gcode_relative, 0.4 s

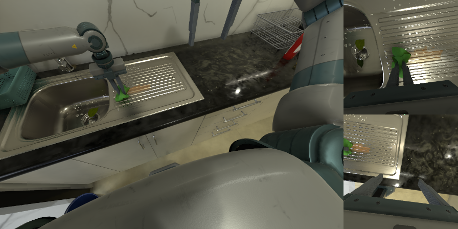R 515 -313 246, 0 0 -100, 0 -100 0, 128. L 594 81 16, 0 0 -100, 1 -100 0, 12. Camera 120 -25 461, 49 -18 -85, -34 -94 0

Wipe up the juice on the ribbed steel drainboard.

T1 G91 G1 X0.1 Y0.4 Z0.0
T2 G91 G1 X11.2 Y-21.4 Z-0.2 A0.0 B0.0 C0.0 S5.9
